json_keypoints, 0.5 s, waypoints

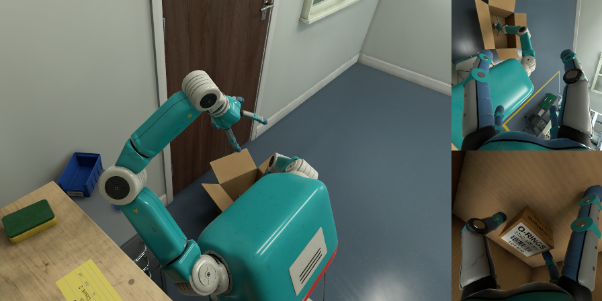R 442 -476 42, 25 -9 -96, 28 96 -2, 87, tips 0 -50 123, 96 0 109, 0 50 123, -96 0 108. L 270 -25 1015, -8 -67 -74, 52 -66 54, 126, tips 0 73 123, 73 0 123, 0 -73 123, -73 0 123. Camera -133 567 1545, 45 -60 -66, -76 -65 7
{"right": {"points": [412.7, -464.8, 157.3, 427.3, -526.8, 42.4, 457.6, -424.5, 40.6], "thumb": [0.0, -50.0, 122.9], "index": [96.1, 0.0, 108.8], "middle": [0.0, 50.1, 123.3], "ring": [-96.5, 0.0, 108.3]}, "left": {"points": [279.2, 54.9, 1103.7, 308.0, -73.4, 1054.1, 231.6, 23.2, 975.3], "thumb": [0.0, 72.7, 123.1], "index": [72.8, 0.0, 123.1], "middle": [0.0, -72.8, 123.1], "ring": [-72.8, 0.0, 123.1]}}

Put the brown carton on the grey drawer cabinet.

{"right": {"points": [413.0, -464.8, 157.5, 430.7, -516.3, 42.5, 454.8, -434.9, 41.0], "thumb": [0.0, -37.3, 122.5], "index": [95.8, 0.0, 109.3], "middle": [0.0, 37.0, 122.4], "ring": [-95.4, 0.0, 109.3]}, "left": {"points": [279.4, 54.9, 1103.6, 308.1, -73.4, 1054.0, 231.8, 23.2, 975.3]}}
